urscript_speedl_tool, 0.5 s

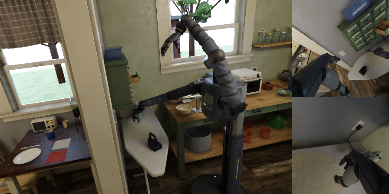R -177 844 1568, 1 100 -1, -74 1 67, 21, tips 15 22 125, 15 72 126, 7 44 74, -10 40 66, -21 39 59. L 152 189 1265, 0 100 0, 98 0 19, 96, tips 15 12 123, 21 -106 124, 4 -106 125, -13 -107 122, -28 -104 102. Camera 1794, -4 36 93, 99 10 0

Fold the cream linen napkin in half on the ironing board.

speedl(in_tool([0.065, 0.078, 0.041, 0.00, 0.00, 0.00]), a=5) # right
rq_move(199) # right
set_thumb([0.000, 0.000, 0.000]) # right
set_index([0.000, 0.000, 0.000]) # right
set_middle([0.000, 0.000, 0.000]) # right
set_ring([0.000, 0.000, 0.000]) # right
set_little([0.000, 0.000, 0.000]) # right
speedl(in_tool([0.000, 0.000, 0.000, 0.00, 0.00, 0.00]), a=5) # left
rq_move(0) # left
set_thumb([0.000, 0.000, 0.000]) # left
set_index([0.000, 0.000, 0.000]) # left
set_middle([0.000, 0.000, 0.000]) # left
set_ring([0.000, 0.000, 0.000]) # left
set_little([0.000, 0.000, 0.000]) # left
